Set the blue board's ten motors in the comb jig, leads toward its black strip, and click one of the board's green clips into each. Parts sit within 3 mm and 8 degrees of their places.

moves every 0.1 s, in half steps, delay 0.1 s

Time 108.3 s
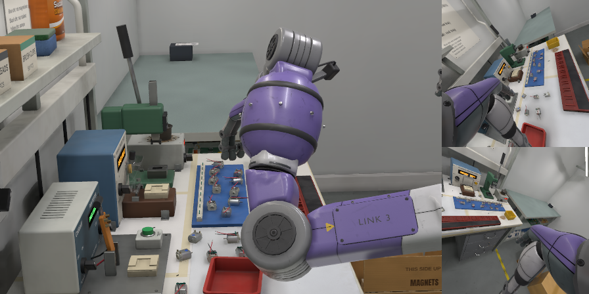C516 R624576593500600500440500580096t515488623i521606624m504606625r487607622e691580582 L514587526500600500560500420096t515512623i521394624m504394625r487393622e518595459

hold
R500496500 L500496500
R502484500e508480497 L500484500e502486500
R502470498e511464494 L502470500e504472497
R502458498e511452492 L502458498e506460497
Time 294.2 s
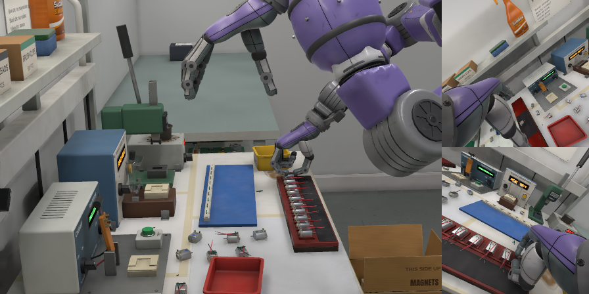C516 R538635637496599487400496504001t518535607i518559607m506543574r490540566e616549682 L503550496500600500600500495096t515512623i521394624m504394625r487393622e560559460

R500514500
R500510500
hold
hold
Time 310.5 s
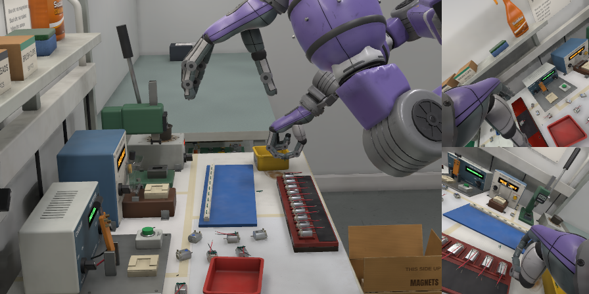C516 R535626645495599487401496510000t517540607i520552608m506544568r490541561e620545682 L503550496500600500600500495096t515512623i521394624m504394625r487393622e560559460

R500510500
hold
R500502500
hold
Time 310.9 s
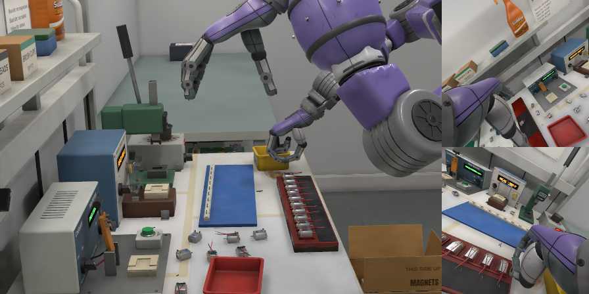C516 R535628645495599487401496510000t517540607i520552608m506544568r490541561e619546682 L503550496500600500600500495096t515512623i521394624m504394625r487393622e560559460

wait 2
R500508490
R500514480500502500500
R500518480
R500516490
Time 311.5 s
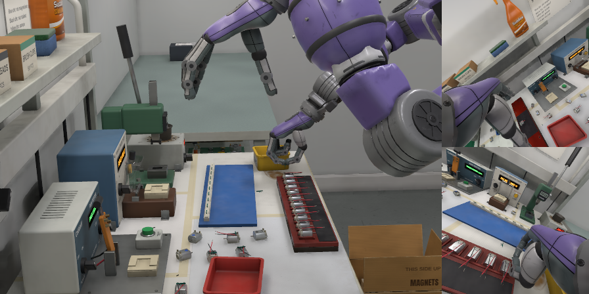C516 R535630642495599487401496511000t517540607i520552608m506544568r490541561e617548682 L503550496500600500600500495096t515512623i521394624m504394625r487393622e560559460

hold
hold
R500500500
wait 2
R500492500
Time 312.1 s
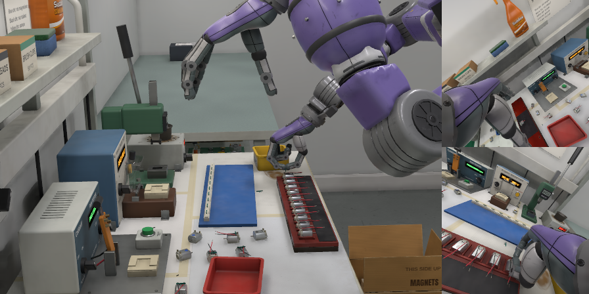C516 R535632642495599487401496511000t517540607i520552608m506544568r490541561e617548682 L503550496500600500600500495096t515512623i521394624m504394625r487393622e560559460

R500484500
R496486501506500499500
R490494504512502498500
R481500505522502498500
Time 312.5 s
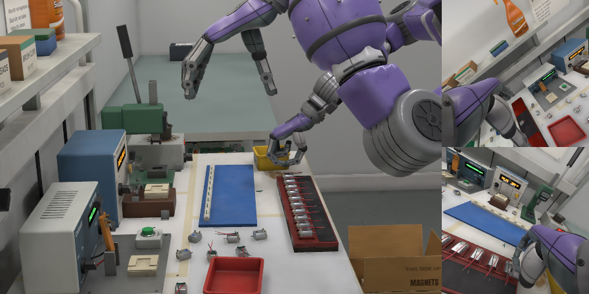C516 R535630642495599490401497511000t517540607i520552608m506544568r490541561e617548682 L503550496500600500600500495096t515512623i521394624m504394625r487393622e560559460

R473502507532504496500
R469502507536504498500
R469502507536504498500
R469502507538504497500
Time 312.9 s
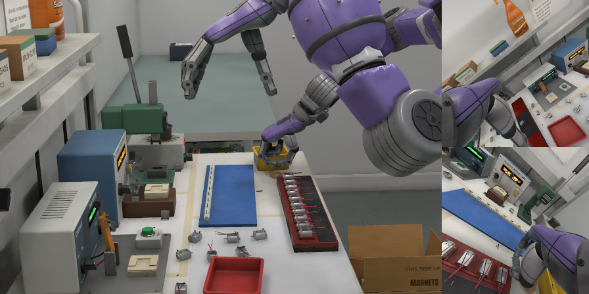C516 R529630645497599515401495513000t517540607i520552608m506544568r490541561e607553680 L503550496500600500600500495096t515512623i521394624m504394625r487393622e560559460

R471500507536506496500
R477500506528504497500
R485500505518502499500
R494500501510500500500
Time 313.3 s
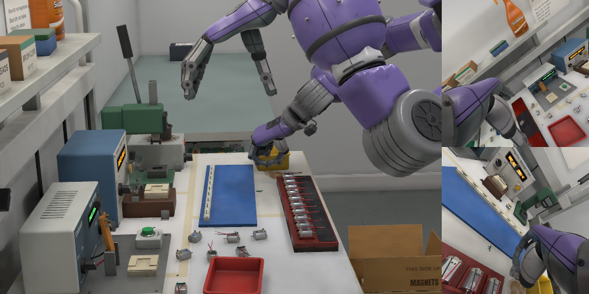C516 R524630646500594533401494515000t517540607i520552608m506544568r490541561e600557677 L502550496500600500600500495096t515512623i521394624m504394625r487393622e560559460

hold
hold
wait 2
R500500502500496498500
R501500504501488494500
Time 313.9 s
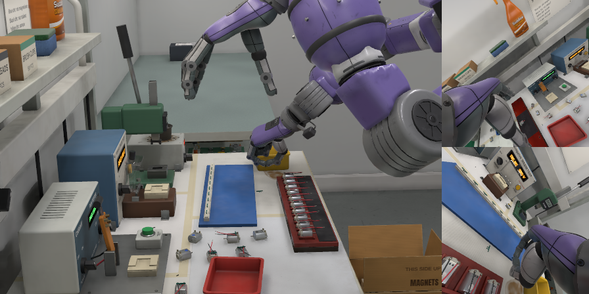C516 R524630647499593536401494514000t517540607i520552608m506544568r490541561e598558676 L503550496500600500600500495096t515512623i521394624m504394625r487393622e560559460

R501500506503478491500
R501502506502470487500
R501500508502466486500
R501500508502464486500e512476508
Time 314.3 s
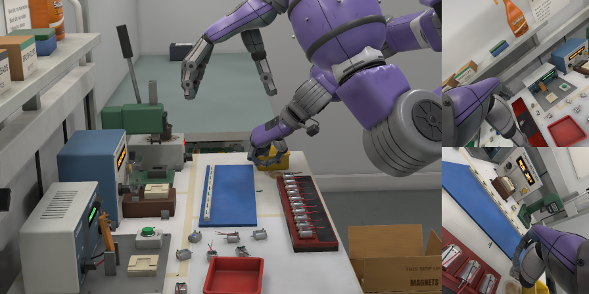C516 R524630648500593537400500500000t517540607i520552608m506544568r490541561e600556677 L503550496500600500600500495096t515512623i521394624m504394625r487393622e560559460

R501500508503464485500
R501500508503464485500
R503500508502464486500
R503500508502466486500
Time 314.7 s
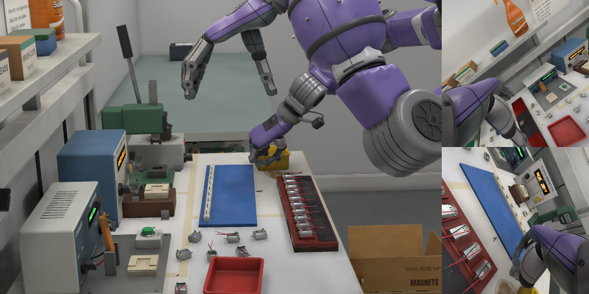C516 R524630649500592540404511475000t517540607i520552608m506544568r490541561e602552679 L503550496500600500600500495096t515512623i521394624m504394625r487393622e560559460

R501500506502474489500
R500500502501482492500
R500500502
hold
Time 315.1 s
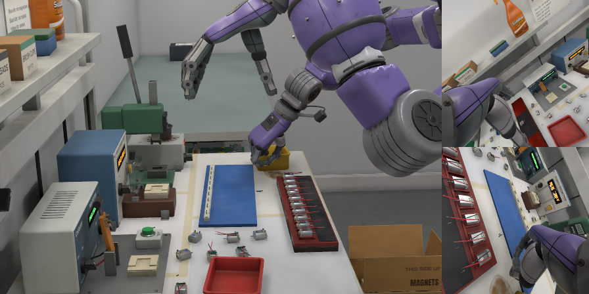C516 R524630650500591541412519456000t517540607i520552608m506544568r490541561e603551679 L503550496500600500600500495096t515512623i521394624m504394625r487393622e560559460

hold
hold
R502500498496504501500
R505500495492508501500
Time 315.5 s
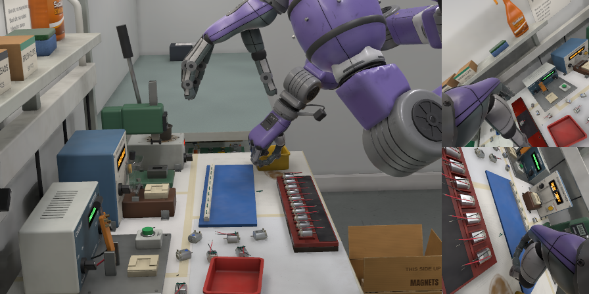C516 R525630650500592540412519457000t517540607i520552608m506544568r490541561e603551679 L503550496500600500600500495096t515512623i521394624m504394625r487393622e560559460

R511498494484514503500
R517498491477520506500
R521498490475526506500
R520498488474526504500
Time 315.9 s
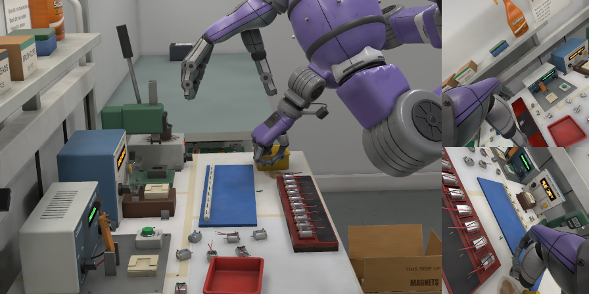C516 R527630648501596528407511465000t517540607i520552608m506544568r490541561e606550680 L503550496500600500600500495096t515512623i521394624m504394625r487393622e560559460

R518498489472524505500
R518500489472524505500
R518500489472526505500
R520500488472526505500
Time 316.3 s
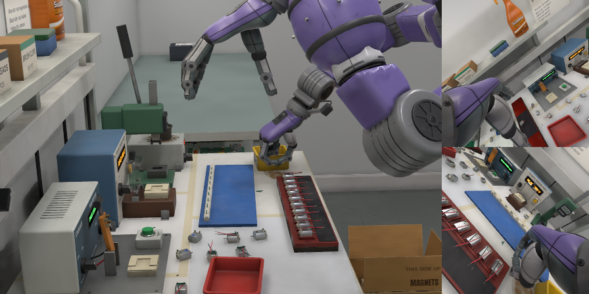C516 R532630645501600507401502483000t517540607i520552608m506544568r490541561e613548681 L503550496500600500600500495096t515512623i521394624m504394625r487393622e560559460

R520498488475524506500
R519500491477524506500
R515500491480518503500
R509502494486512502500
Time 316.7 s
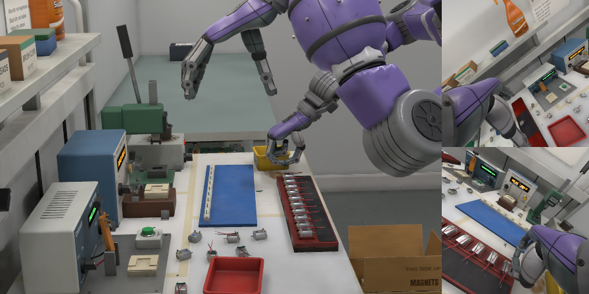C516 R535629642497599490400497500000t517540607i520552608m506544568r490541561e618547682 L503550496500600500600500495096t515512623i521394624m504394625r487393622e560559460

R504508497
R502512500
R500510500
hold
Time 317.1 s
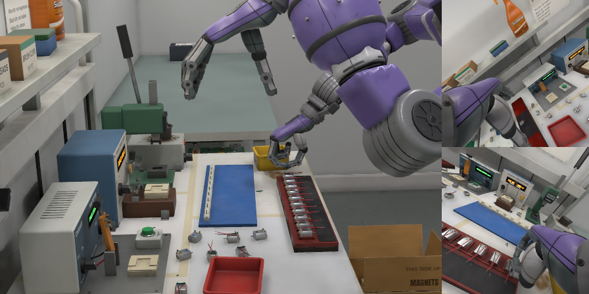C516 R536631642496599487400497502000t517540607i520552608m506544568r490541561e618547682 L503550496500600500600500495096t515512623i521394624m504394625r487393622e560559460

hold
hold
R500506500
R500512500
R500512500
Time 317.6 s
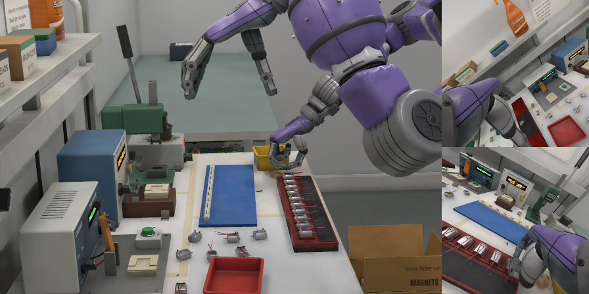C516 R536632642496599487400497502000t517540607i520552608m506544568r490541561e617548682 L503550496500600500600500495096t515512623i521394624m504394625r487393622e560559460

R500508500
hold
hold
R500502498
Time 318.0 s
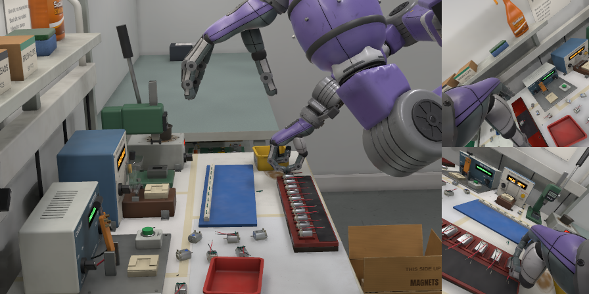C516 R536633642496599487400497502000t517540607i520552607m506544568r490541561e617548682 L503550496500600500600500495096t515512623i521394624m504394625r487393622e560559460

R499502496
hold
hold
hold
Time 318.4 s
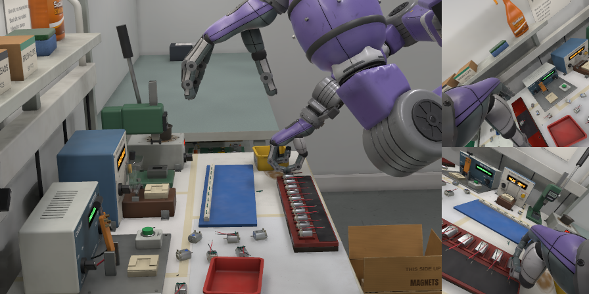C516 R536633641496599487400497502000t517540607i520552607m506544568r490541561e617548682 L503550496500600500600500495096t515512623i521394624m504394625r487393622e560559460

R500498500
R500496500
hold
R498498502
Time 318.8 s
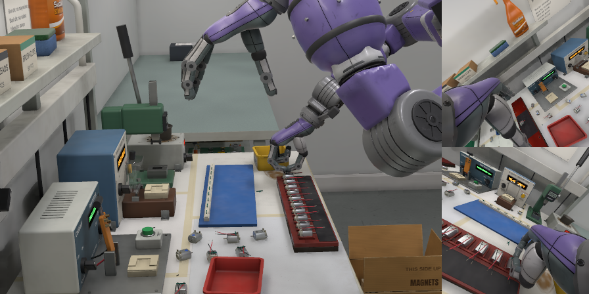C516 R536633641497599487400497502000t517540607i520552607m506544568r490541561e617548682 L503550496500600500600500495096t515512623i521394624m504394625r487393622e560559460

R499502504
R498504502
hold
hold
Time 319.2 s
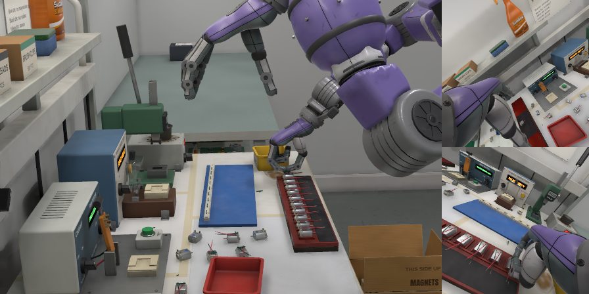C516 R535633642496599487400497502000t517540607i520552607m506544568r490541561e617548682 L503550496500600500600500495096t515512623i521394624m504394625r487393622e560559460

hold
R500502498
R499502496
hold
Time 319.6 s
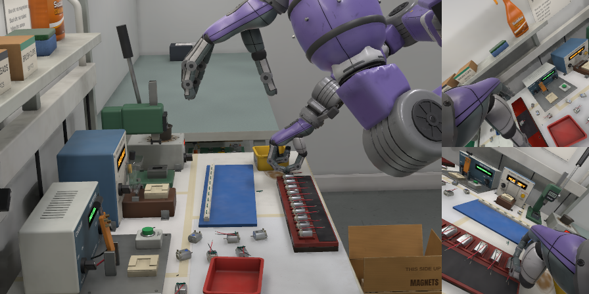C516 R535633642496599487400497502000t517540607i520552607m506544568r490541561e617548682 L503550496500600500600500495096t515512623i521394624m504394625r487393622e560559460

hold
hold
R500498498
R502496500
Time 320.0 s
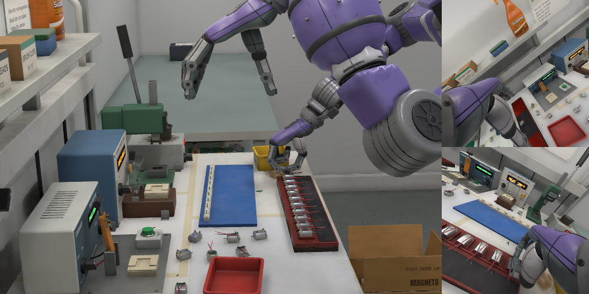C516 R535633641496599487400497502000t517540607i520552607m506544568r490541561e617548682 L503550496500600500600500495096t515512623i521394624m504394625r487393622e560559460

hold
R503500504
R503502504
R502504502
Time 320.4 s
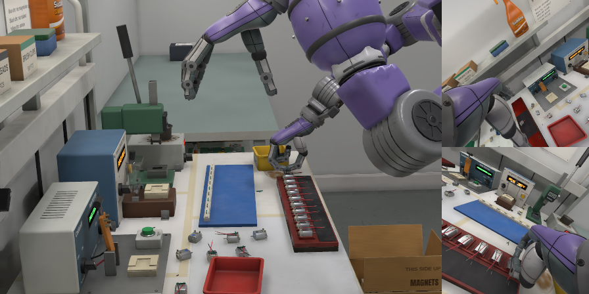C516 R536633642497599487400497502000t517540607i520552607m506544568r490541561e617548682 L503550496500600500600500495096t515512623i521394624m504394625r487393622e560559460

R500504500
hold
hold
R500500498
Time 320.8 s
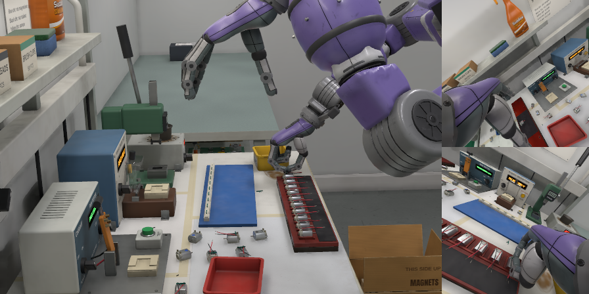C516 R536633642496599487400497502000t517540607i520552607m506544568r490541561e617548682 L503550496500600500600500495096t515512623i521394624m504394625r487393622e560559460

R499500496
hold
Rt501503498m500500499r500500499
hold
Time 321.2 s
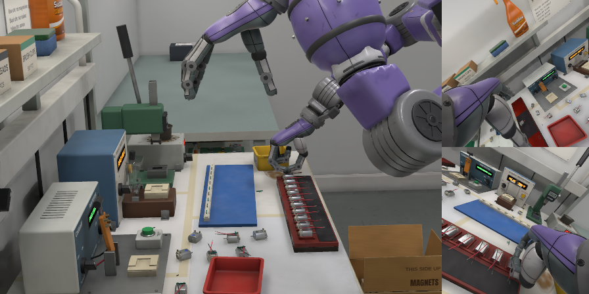C516 R536633641497599487400497502000t517540607i520552607m506544568r490541561e617548682 L503550496500600500600500495096t515512623i521394624m504394625r487393622e560559460

hold
R500502502
hold
hold
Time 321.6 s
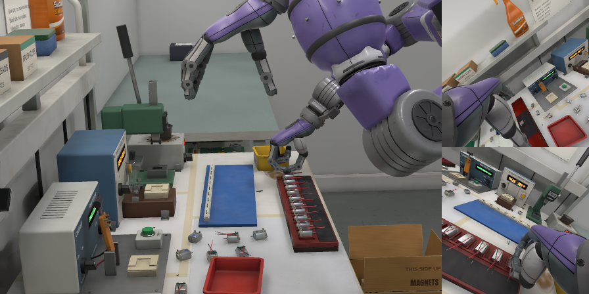C516 R536633641496599487400497502000t517540606i520552607m506544567r490541560e617548682 L503550496500600500600500495096t515512623i521394624m504394625r487393622e560559460

hold
R500498500
R500496500
R500496500t501503499m500499501r500500501
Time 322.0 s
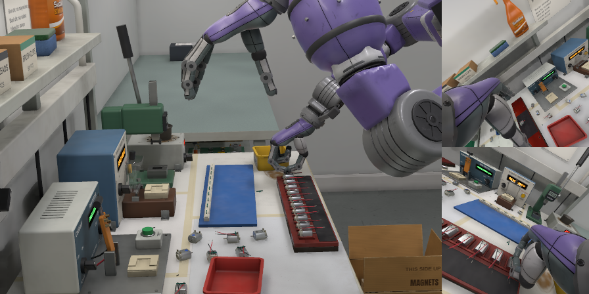C516 R536633641497599487400497502000t517540606i520552607m506544567r490541560e617548682 L503550496500600500600500495096t515512623i521394624m504394625r487393622e560559460

hold
hold
hold
R498500502
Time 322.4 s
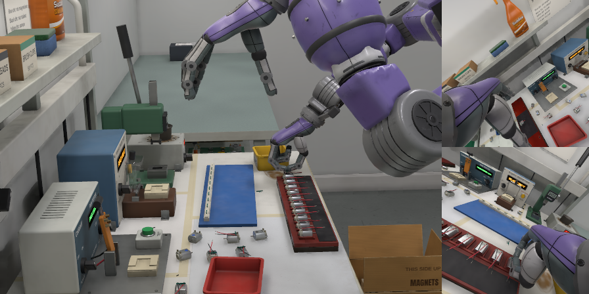C516 R536633642497599487400497502000t518540607i520552607m506543568r490541561e617548682 L503550496500600500600500495096t515512623i521394624m504394625r487393622e560559460

R500502502
R500504500
hold
R500502500
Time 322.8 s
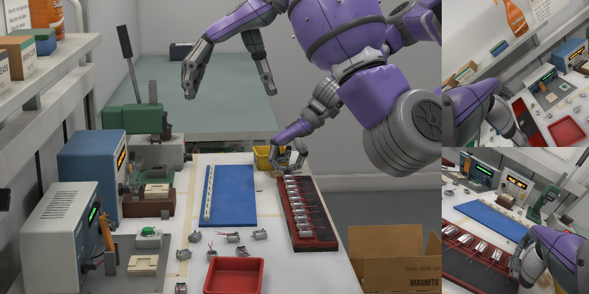C516 R536633642496599487400497502000t518540607i520552607m506543568r490541561e617548682 L503550496500600500600500495096t515512623i521394624m504394625r487393622e560559460

hold
hold
R500502498
R499502496
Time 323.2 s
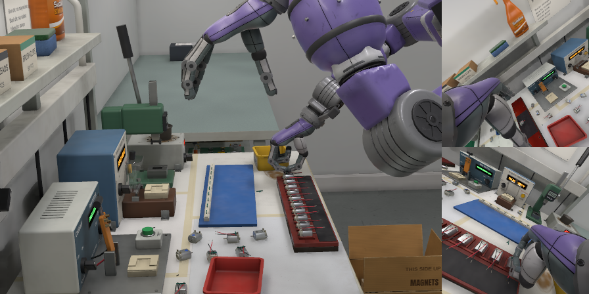C516 R536633642496599487400497502000t518540607i520552607m506543568r490541561e617548682 L503550496500600500600500495096t515512623i521394624m504394625r487393622e560559460

hold
hold
hold
R500498500
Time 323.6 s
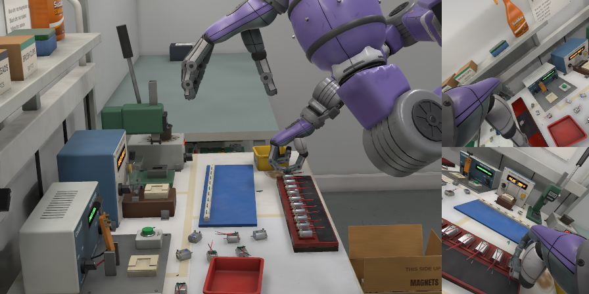C516 R536633641496599487400497502000t518540607i520552607m506543568r490541561e617548682 L503550496500600500600500495096t515512623i521394624m504394625r487393622e560559460

R500496500
R498496500
R496498503
R496502503
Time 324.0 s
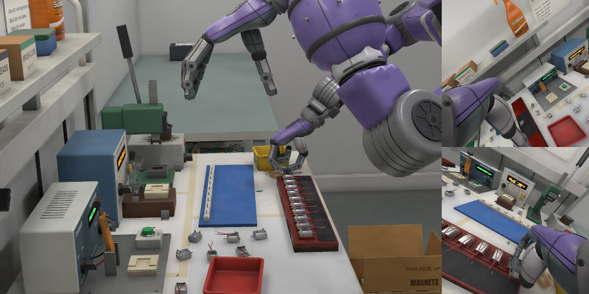C516 R536633641497599487400497502000t518540607i520552607m506543568r490541561e617548682 L503550496500600500600500495096t515512623i521394624m504394625r487393622e560559460

R498504502
hold
hold
hold
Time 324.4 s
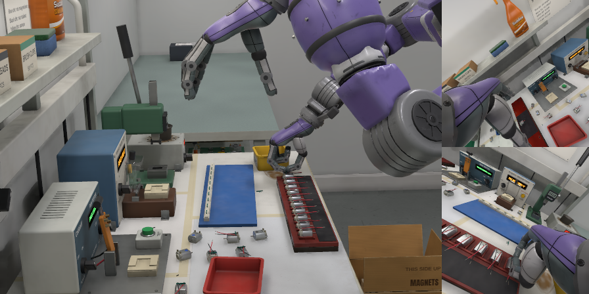C516 R535633642497599487400497502000t518540607i520552607m506543568r490541561e617548682 L503550496500600500600500495096t515512623i521394624m504394625r487393622e560559460

R502500498
R501500496
hold
Rt500503498r500500499
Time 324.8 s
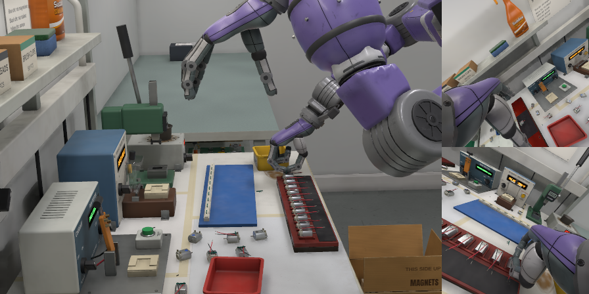C516 R536633641496599487400497502000t518540607i520552607m506543568r490541561e617548682 L503550496500600500600500495096t515512623i521394624m504394625r487393622e560559460

hold
hold
R500502502
R500504502
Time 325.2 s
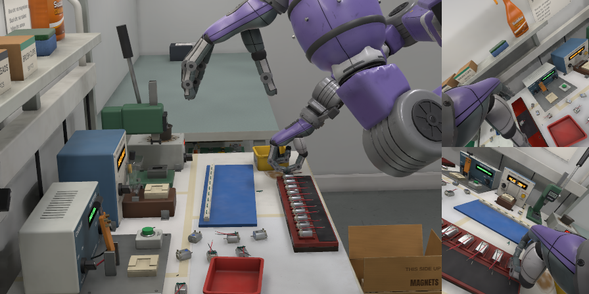C516 R536633641496599487400497502000t518540607i520552607m506543568r490541560e617548682 L503550496500600500600500495096t515512623i521394624m504394625r487393622e560559460

hold
hold
hold
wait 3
R498502500t500502499i500499500
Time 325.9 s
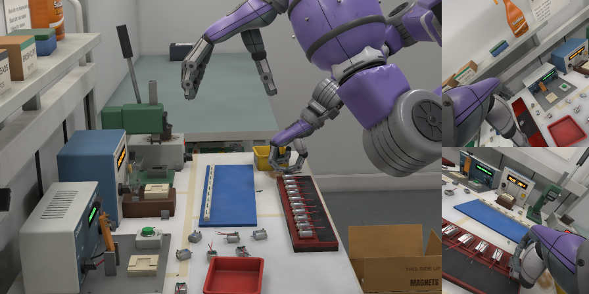C516 R536634641497599487400497502000t518540607i520552607m506543568r490541560e617549682 L503550496500600500600500495096t515512623i521394624m504394625r487393622e560559460

Rt499500500i500499500
Rt500498500i500502500
Rt500495500i499506500m500500503r500499503
Rt500496500i499506500m500500504r500499504
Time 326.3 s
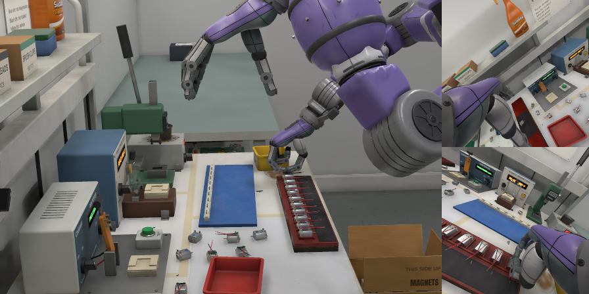C516 R535634641497599487400497502000t517538606i519554607m506543569r490541561e616549682 L503550496500600500600500495096t515512623i521394624m504394625r487393622e560559460

hold
Rm500500502
hold
R500498500
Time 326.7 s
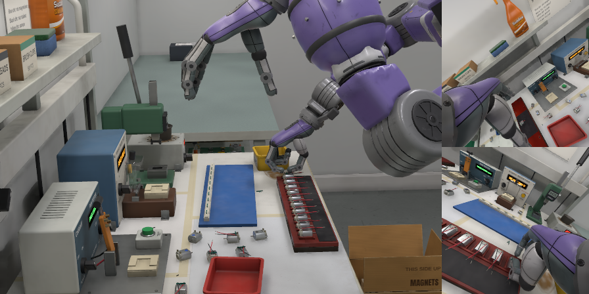C516 R535634641497599487400497502000t517536606i519558607m506543572r490540564e616549682 L503550496500600500600500495096t515512623i521394624m504394625r487393622e560559460

R502492500t501499501
R498490500500504500500
R494492501500508500500m500500501r500500501
R488496500500510500500r500500502
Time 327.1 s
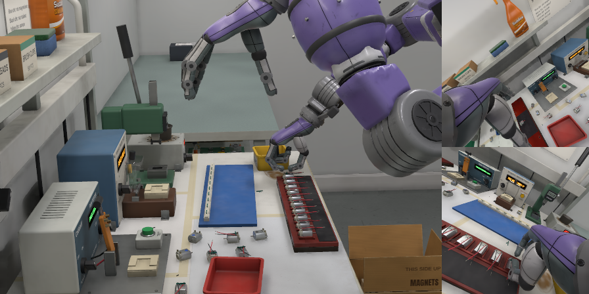C516 R535632642496599487400497505001t518535607i519558607m506543573r490540564e617548682 L503550496500600500600500495096t515512623i521394624m504394625r487393622e560559460

R484498501500512500500i500500501m500500501
R484502501500510500500m500500501
R490508502
R498510500
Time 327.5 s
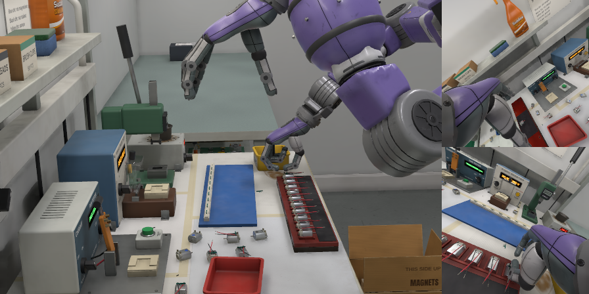C516 R532633642496599487401497511001t518535607i519558608m506543574r490540566e614550681 L503550496500600500600500495096t515512623i521394624m504394625r487393622e560559460

R500510500
R500506500
Rt499500500
hold
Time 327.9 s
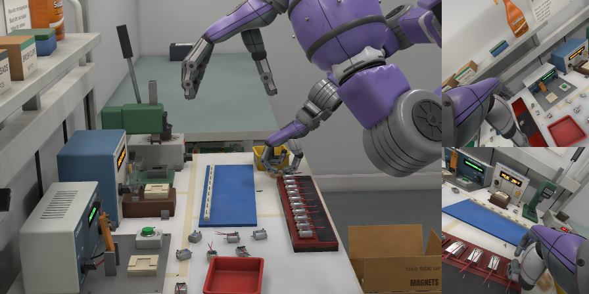C516 R532634642496599487401497511000t518535606i519558608m506543574r490540566e614550681 L503550496500600500600500495096t515512623i521394624m504394625r487393622e560559460

hold
hold
R500502500
R500504500
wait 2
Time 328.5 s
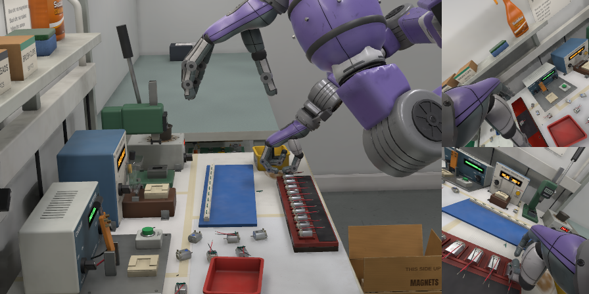C516 R532634642496599487401497511000t517536605i519558608m506543574r490540566e614550681 L503550496500600500600500495096t515512623i521394624m504394625r487393622e560559460

hold
R500504500
R500506500
Rt500498502
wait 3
R500508500
Rt500497503
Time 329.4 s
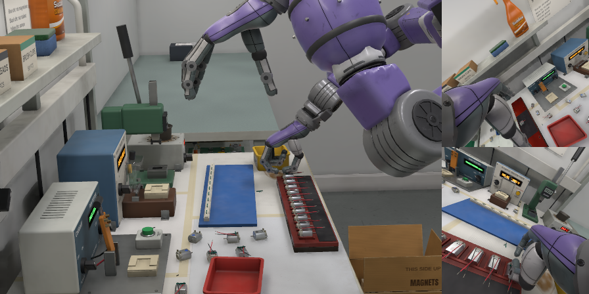C516 R532634642496599487401497511000t517536605i519558608m506543574r490540566e614550681 L503550496500600500600500495096t515512623i521394624m504394625r487393622e560559460

hold
hold
Rt500496503
R500510500
Rt500496504
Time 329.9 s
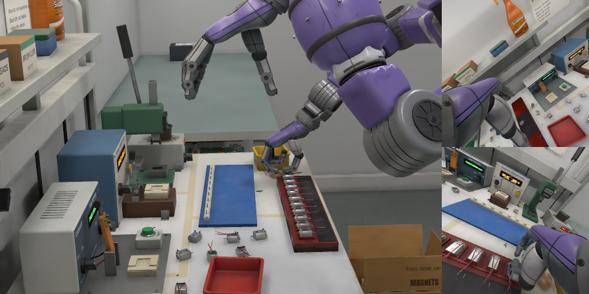C516 R532634642496599487401497511000t518536605i519558608m506543574r490540566e614550681 L503550496500600500600500495096t515512623i521394624m504394625r487393622e560559460

hold
hold
R500504500t500496504
R500500500
